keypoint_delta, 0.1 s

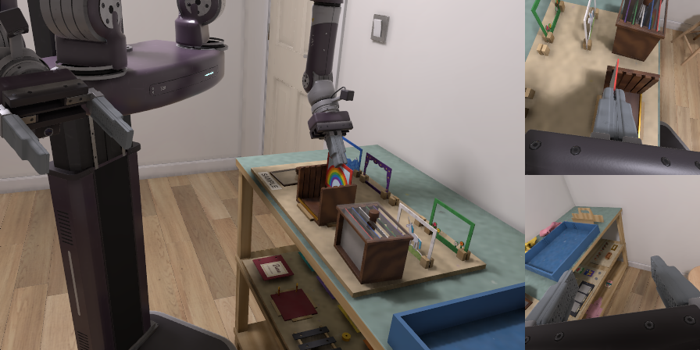R -197 188 477, 72 38 -59, -64 1 -77, 94. L 204 398 977, 24 71 -66, -94 0 -34, 1. Base. Camera 543, 2 41 91, 100 -4 0

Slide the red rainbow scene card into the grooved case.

R500500500501500500501500500 L500527501505500501496500498 B500500500
